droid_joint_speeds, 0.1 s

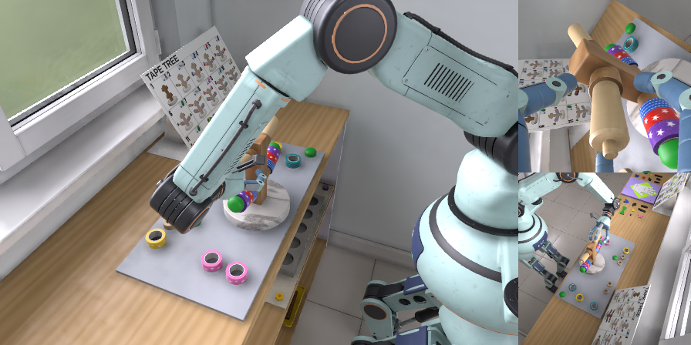R joints -35 46 89 -55 95 -34, 441 87 202, 3 -93 -35, -11 35 -93, 62, tips 0 -38 146, 35 20 146, -34 19 147. Torso joints 255. Base. Camera 147 674 708, 31 -71 -63, -92 -40 -1

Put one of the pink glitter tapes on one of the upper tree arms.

[-0.13, 0.06, -0.22, 0.08, 0.17, -0.08, 0.56, 0.000, 0.000, 0.000, -0.006, -0.010, -0.001, 0.000, 0.000, 0.000, 0.000, 0.000, 0.000, 0.00]
